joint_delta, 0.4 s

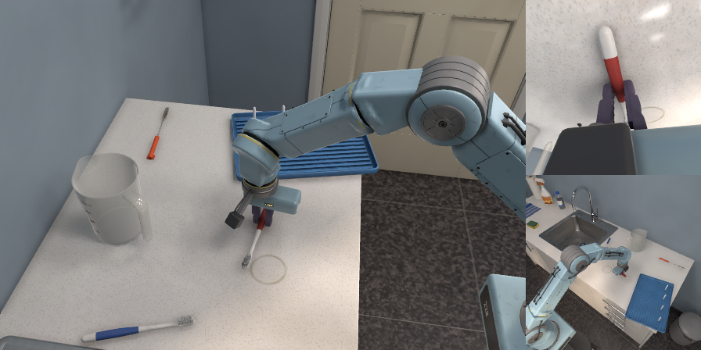R joints 11 47 -2 82 -13 59 68, 645 -127 929, 1 0 -100, -99 14 0, 14. Torso joints 534. Camera 542 532 1708, 10 -70 -70, -99 -15 1

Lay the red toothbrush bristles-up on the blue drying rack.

R522475507470471565423495
